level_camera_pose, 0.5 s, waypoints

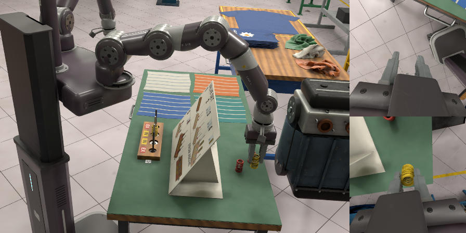R 324 761 1041, 1 100 0, 100 -1 -4, 26. L -278 733 1824, 9 100 1, 14 0 -99, 36. Base. Camera 1732, 3 51 86, 100 -6 0
R581690510501600500600499496026 L431683706509600501514500401036 B500500500

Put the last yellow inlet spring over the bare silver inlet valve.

R569656518500600500600500496021
